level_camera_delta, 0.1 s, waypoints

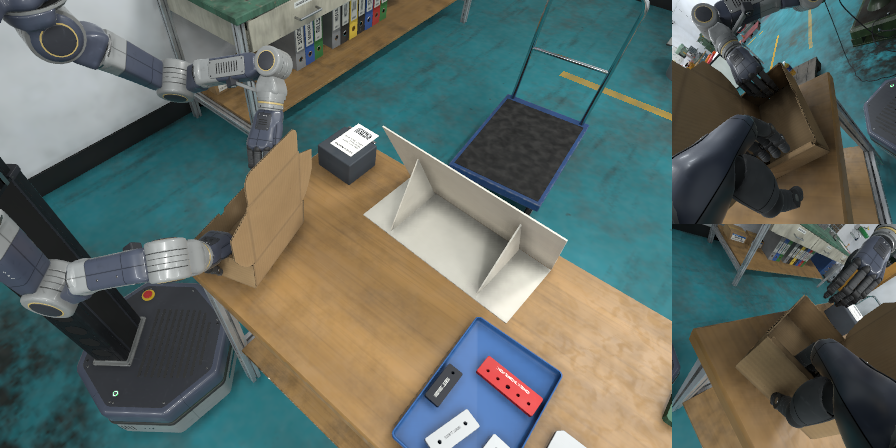R -251 792 498, 7 100 1, 22 -2 98, 3, tips 17 39 123, 22 58 126, 5 56 125, -12 55 121, -27 53 109. L -175 742 759, 6 100 -8, 27 6 96, 46, tips 15 -18 124, 21 -78 126, 4 -79 125, -12 -80 121, -27 -82 109. Base. Camera 1708, 0 79 61, 100 0 0

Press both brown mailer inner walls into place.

R500500500500500500497t500531484i497475488m500491496r500499500l501499500 L510506484502507499501t500501500i500501500m500502500r500503500l500502500 B500500500
